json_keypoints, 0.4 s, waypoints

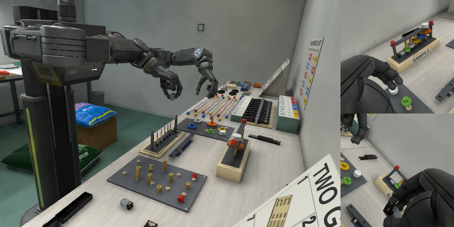R 506 44 175, 23 7 -97, 95 20 24, 15, tips 13 26 104, 20 52 105, 6 53 105, -8 35 50, -18 34 45. L 572 215 157, -17 -47 -87, -95 32 1, 46, tips 12 -10 105, 20 -68 105, 5 -69 105, -8 -34 55, -18 -33 50. Base. Camera 829 -677 377, -39 86 -33, 90 43 6
{"right": {"points": [478.8, 35.6, 292.1, 489.4, 40.2, 171.4, 522.4, 47.3, 179.5], "thumb": [12.7, 25.5, 104.2], "index": [20.0, 52.5, 105.0], "middle": [5.7, 53.3, 105.1], "ring": [-8.4, 35.3, 49.5], "little": [-18.2, 34.1, 45.4]}, "left": {"points": [592.4, 270.7, 261.2, 541.1, 225.1, 157.3, 603.8, 204.2, 156.6], "thumb": [12.2, -9.9, 104.6], "index": [20.2, -68.4, 105.3], "middle": [5.4, -68.8, 105.3], "ring": [-8.5, -33.5, 55.3], "little": [-17.6, -32.7, 49.9]}, "base": [0.0, 0.0, 0.000]}

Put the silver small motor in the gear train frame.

{"right": {"points": [507.5, 113.0, 225.9, 493.4, 77.0, 111.8, 514.0, 77.0, 111.1], "thumb": [13.0, 31.2, 102.8], "index": [19.6, 50.2, 104.4], "middle": [5.5, 49.9, 103.8], "ring": [-8.5, 35.4, 49.3], "little": [-18.1, 34.1, 45.4]}, "left": {"points": [602.0, 241.9, 238.1, 569.5, 250.9, 118.2, 628.0, 219.2, 118.5], "thumb": [12.2, -9.8, 104.6], "index": [20.2, -68.2, 105.3], "middle": [5.2, -69.2, 105.3], "ring": [-8.5, -33.6, 54.9], "little": [-17.4, -32.7, 50.1]}, "base": [0.0, -0.1, 0.000]}
